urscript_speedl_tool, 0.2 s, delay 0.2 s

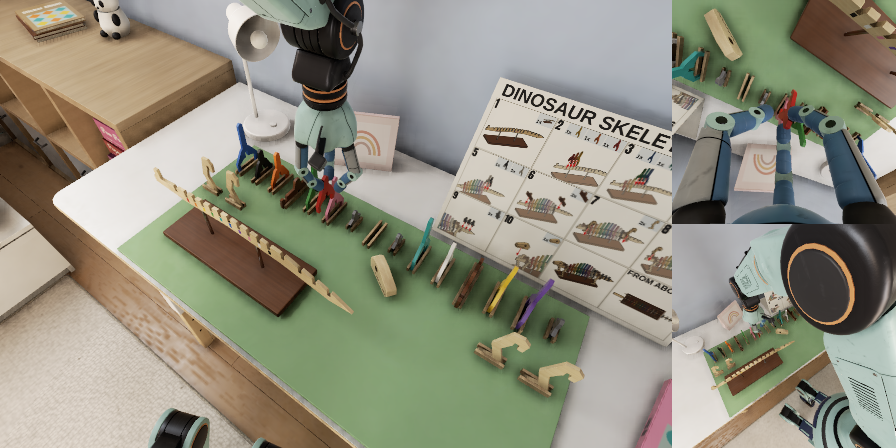R -13 433 449, 1 100 0, -81 1 58, 18, tips 0 -23 146, 13 6 149, -13 7 148. Base. Camera 600, 0 78 63, 100 0 0

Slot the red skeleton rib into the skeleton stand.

speedl(in_tool([0.124, 0.184, -0.053, 0.00, 0.00, 0.00]), a=5)
rq_move(249)
set_thumb([0.000, 0.000, 0.000])
set_index([0.000, 0.000, 0.000])
set_middle([0.000, 0.000, 0.000])
set_base([0.000, 0.000, 0.00])
